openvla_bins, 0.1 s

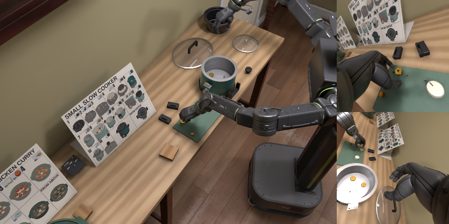R 264 -405 1654, 1 61 80, -95 26 -19, 35, tips 13 15 104, 20 63 105, 5 63 105, -8 34 55, -18 33 50. L 92 27 1661, -2 45 89, 99 -11 8, 24, tips 13 -14 104, 13 -65 105, 6 -37 62, -9 -34 55, -19 -34 49. Base. Camera 1399, 0 -60 -80

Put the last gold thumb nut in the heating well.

128 128 128 128 128 128 113 128 128 128 128 128 128 128 128 128 128 128 128 128 128 128 128 129 127 128 128 128 77 128 128 128 128 128 128 128 128 128 128 128 128 128 128 128 128 128 128
